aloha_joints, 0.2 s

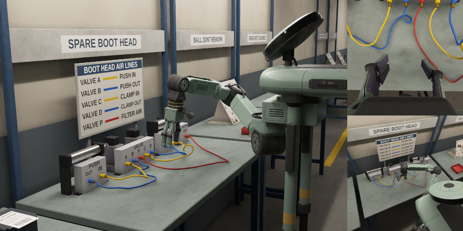R joints 50 111 -64 119 113 -99 74, 609 99 150, 14 0 -99, 1 -100 0, 80. Torso joints 606. Base. Camera -225 1637 576, 46 -87 -18, -88 -47 -2
[0.879, 1.939, -1.117, 2.069, 1.980, -1.722, 1.295, 0.67, 0.606, 0.000, 0.000, 0.000]

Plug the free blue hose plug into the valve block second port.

done
